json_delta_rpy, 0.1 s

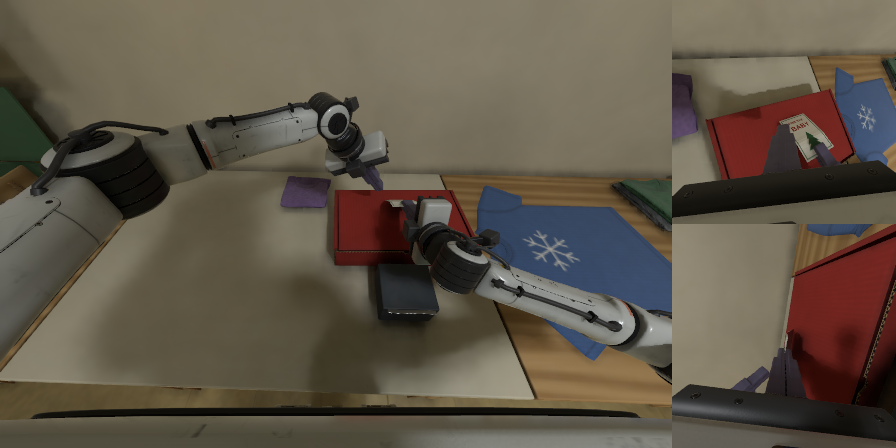R 544 -181 147, 91 -1 -42, -42 0 -91, 0. L 607 -112 162, 29 -49 -82, -20 -87 45, 0. Base. Head 0 50. Camera 147 0 549, 64 0 -77, 0 -100 0

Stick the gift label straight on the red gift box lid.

{"right": {"position": {"x": 0.5, "y": 0.3, "z": -0.4}}, "left": {"position": {"x": 1.4, "y": -4.8, "z": -2.6}, "rotation": {"roll": 0.0, "pitch": -0.1, "yaw": -0.2}}}
